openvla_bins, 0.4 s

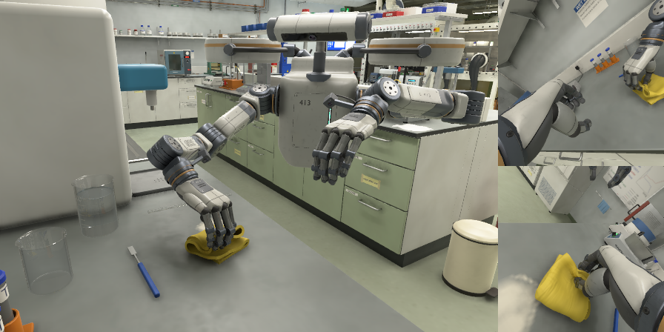R -62 156 707, 14 98 14, 81 -3 -58, 5, tips 15 39 122, 21 58 124, 4 60 124, -13 57 121, -28 59 109. L 147 18 634, -27 96 0, 62 17 77, 36, tips 15 -21 124, 21 -72 125, 4 -73 125, -12 -73 122, -28 -75 110. Camera 402, 1 -95 -32

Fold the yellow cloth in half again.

125 121 128 131 127 130 0 128 133 126 128 125 128 128 125 128 128 126 128 128 126 128 128 128 128 128 128 128 96 128 128 128 128 128 128 128 128 128 128 128 128 128 128 128
